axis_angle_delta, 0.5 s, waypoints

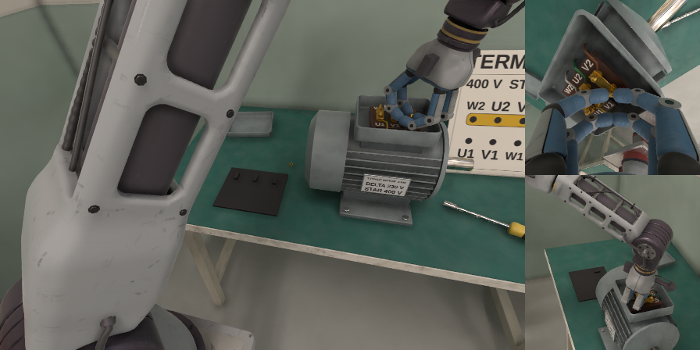R 791 -343 227, 4 23 -97, -70 -69 -19, 4, tips 19 -12 131, 18 9 130, -18 6 130, -18 -6 130. Base. Camera 275 -215 535, 70 23 -68, 25 -96 -7

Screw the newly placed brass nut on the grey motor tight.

position: 0.4 0.2 -0.1; rotation: -0.01 0.00 -1.00 15.2; gripper: 0.0; thumb: 0.0 0.4 -0.3; index: 0.3 -0.5 -0.2; middle: 0.0 -0.4 -0.2; ring: 0.0 0.3 -0.2
base: 0.0 0.0 0.0
